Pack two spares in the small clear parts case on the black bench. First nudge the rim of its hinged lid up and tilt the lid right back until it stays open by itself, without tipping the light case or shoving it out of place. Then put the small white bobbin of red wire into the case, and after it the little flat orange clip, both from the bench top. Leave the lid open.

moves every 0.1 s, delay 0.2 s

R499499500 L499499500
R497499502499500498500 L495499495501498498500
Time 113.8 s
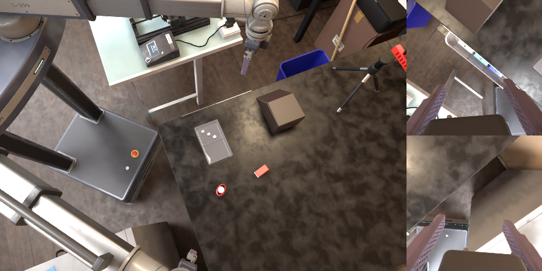C573 R492689217500600500462500408080e470626229 L538689373500600500462500408080e513626374

R494499505498500496500 L490499487501496495500
R490498510496501493500 L481498476502492492500
R486497513495501490500 L473496466503489489500
R483495515494501488500 L469495460504487487500
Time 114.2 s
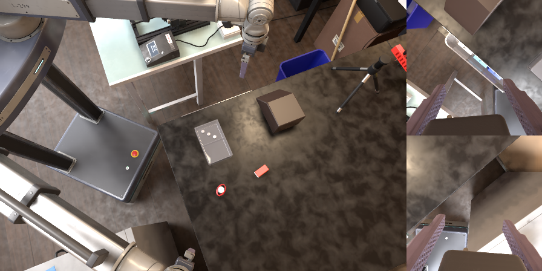C573 R490689218503600498462500408080e467626230 L536689369504600501465503406080e510626372

R482494515494501488500 L468493458503486486500
R483493516494501488500 L468492458502486486500
R484492516494501488500 L468491458501486486500
R484490516495501488500 L469490458501487485500
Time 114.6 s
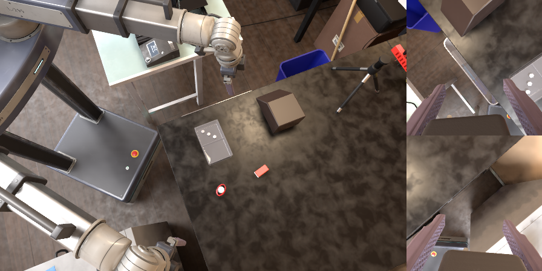C573 R484687224519598491460499408080e452626240 L524687353521597509484512402080e490626356

R484489516495501488500 L469488458500487485500
R484488516494501488500 L469487458499487485500
R484487516494501488500 L469486459499487485500
R483486515494501488500 L469485459498488485500
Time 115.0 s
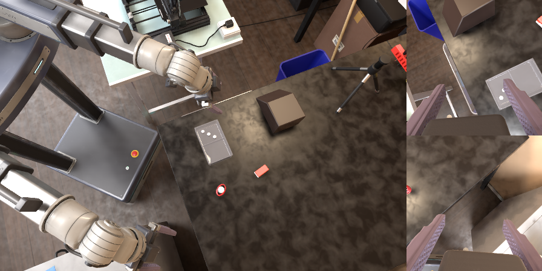C573 R477684230535592483458499409080e435626251 L512683336538591516506515401080e468626339

R484485515495501488500 L469484459498488485500
R484484516495501488500 L469482458497489484500
R484482516495501488500 L470481458497489484500
R485483514495500489500 L473482464497490486500
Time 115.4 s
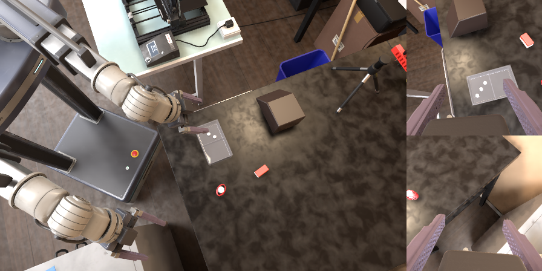C573 R470678237551582475457500410080e416626264 L498676316555580523527509404080e445626318

R489486511496500492500 L479486472497492489500
R494491507497500495500 L487491483498496493500
hold
L499499499
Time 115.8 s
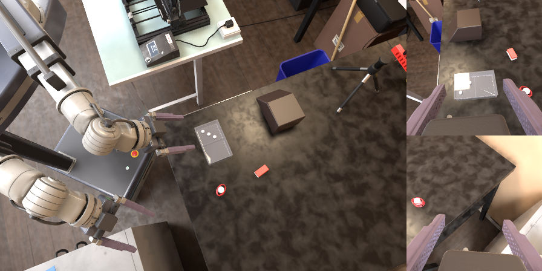C573 R465673241560575471456500410080e406626270 L490671305564572527538501408080e435626308

hold
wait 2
R500502501e500503500 L500502500e500503500
R500507501e500508500 L500507500e500508500
R500513500e500514500 L500513500e500514500
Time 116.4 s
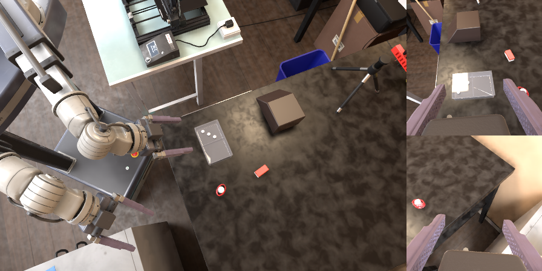C573 R465672241561574470456500410080e404626271 L489670304565571527538500408080e432626306

R500518500e500519500 L500518500e500519500
R500523500e501522499 L500523500e501522500
R500527501e502524499 L500527501e502524501
R500530501e503524498 L500530501e503524501
